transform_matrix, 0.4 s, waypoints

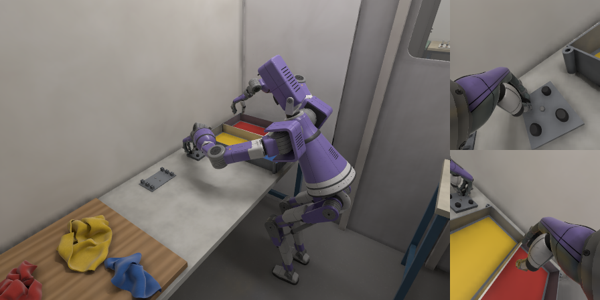R 563 -180 992, 0 0 -100, 98 20 0, 39, tips 15 20 125, 21 74 126, 4 74 126, -13 75 122. L 684 183 835, 0 0 -100, -100 4 0, 10, tips 16 -34 124, 21 -59 125, 3 -61 126, -13 -53 122. Base. Camera -372 1278 1760, 50 -69 -52, -82 -57 -2
right matrix: -0.197 0.980 -0.001 0.563 0.980 0.197 0.000 -0.180 0.000 -0.001 -1.000 0.992; gripper: 0.039; thumb: 0.015 0.020 0.125; index: 0.021 0.074 0.126; middle: 0.004 0.074 0.126; ring: -0.013 0.075 0.122
left matrix: -0.044 -0.999 0.003 0.684 -0.999 0.044 -0.002 0.183 0.002 -0.003 -1.000 0.835; gripper: 0.010; thumb: 0.016 -0.034 0.124; index: 0.021 -0.059 0.125; middle: 0.003 -0.061 0.126; ring: -0.013 -0.053 0.122
base: 0.000 0.000 0.000

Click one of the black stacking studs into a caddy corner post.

right middle: 0.004 0.075 0.126; ring: -0.013 0.074 0.122
left matrix: -0.044 -0.999 0.003 0.682 -0.999 0.044 -0.002 0.183 0.002 -0.003 -1.000 0.849; gripper: 0.000; thumb: 0.017 -0.050 0.119; index: 0.020 -0.048 0.121; middle: 0.004 -0.053 0.122
